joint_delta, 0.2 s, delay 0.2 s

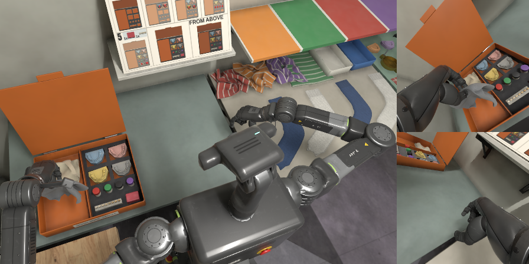R joints 87 83 -84 134 -94 45 -166, 366 -209 938, -1 17 -98, 76 64 11, 28, tips 15 17 124, 15 76 126, 6 43 74, -10 40 66, -22 40 59. L joints 95 111 -72 121 97 -69 4, 323 471 1024, 1 0 -100, -99 12 -1, 1, tips 14 -41 123, 21 -56 125, 5 -56 125, -13 -51 122, -28 -52 109. Torso joints 251. Base. Camera -114 215 1901, 46 -23 -86, -34 -94 7

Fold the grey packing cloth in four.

R499500499500499499500500t500500500i500500500m500500500r500500500l501500500 L518498504504510491496499t503485494i499509497m500505498r500499500l500500500 B500500500
